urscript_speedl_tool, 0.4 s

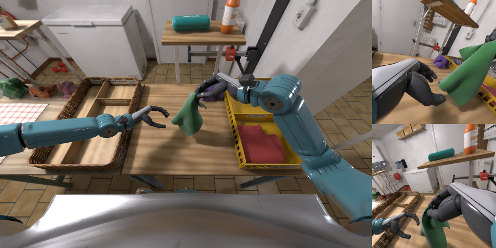R 47 304 318, -82 58 0, 0 0 100, 1, tips 16 40 123, 22 58 125, 5 56 124. L -97 462 318, 88 46 -12, -13 -2 -99, 47, tips 15 -16 124, 21 -78 126, 4 -78 125. Base. Head 0 57. Camera 582, 0 84 54, 100 0 0

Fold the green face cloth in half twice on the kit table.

speedl(in_tool([0.000, 0.000, 0.000, 0.00, 0.00, 0.00]), a=5) # right
rq_move(255) # right
set_thumb([0.000, 0.000, 0.000]) # right
set_index([0.000, 0.000, 0.000]) # right
set_middle([0.000, 0.000, 0.000]) # right
speedl(in_tool([0.000, 0.000, 0.000, 0.00, 0.00, 0.00]), a=5) # left
rq_move(129) # left
set_thumb([0.000, 0.000, 0.000]) # left
set_index([0.000, 0.000, 0.000]) # left
set_middle([0.000, 0.000, 0.000]) # left
set_base([0.000, 0.000, 0.000])
set_head([0.00, 0.00])
